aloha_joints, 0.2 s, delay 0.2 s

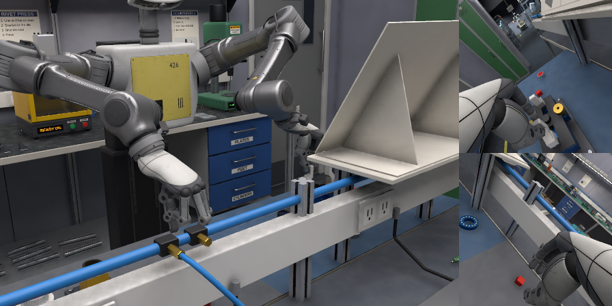R joints 85 66 -91 84 89 -39 21, 793 -355 141, 0 0 -100, 95 32 0, 32, tips 15 26 134, 26 75 136, 7 75 136, -11 43 71. L joints 108 26 -111 85 104 -97 163, 672 109 129, -1 6 -100, 6 -100 -6, 0, tips 17 -40 133, 18 -59 135, 7 -49 68, -12 -46 60. Torso joints 706. Camera 1452 -762 501, -76 59 -27, 62 79 -2
[1.876, 0.452, -1.934, 1.476, 1.817, -1.690, 2.853, 0.00, 0.017, -0.040, 0.133, 0.018, -0.059, 0.135, 0.007, -0.049, 0.068, -0.012, -0.046, 0.060, 1.479, 1.153, -1.597, 1.460, 1.550, -0.678, 0.363, 0.31, 0.015, 0.026, 0.134, 0.026, 0.075, 0.136, 0.007, 0.075, 0.136, -0.011, 0.043, 0.071, 0.706]

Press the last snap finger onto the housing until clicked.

[1.865, 0.446, -1.937, 1.472, 1.810, -1.683, 2.857, 0.00, 0.021, -0.074, 0.117, 0.025, -0.025, 0.116, 0.007, -0.048, 0.068, -0.012, -0.046, 0.060, 1.479, 1.153, -1.597, 1.460, 1.550, -0.678, 0.363, 0.32, 0.015, 0.026, 0.134, 0.026, 0.075, 0.135, 0.007, 0.075, 0.136, -0.011, 0.043, 0.071, 0.706]
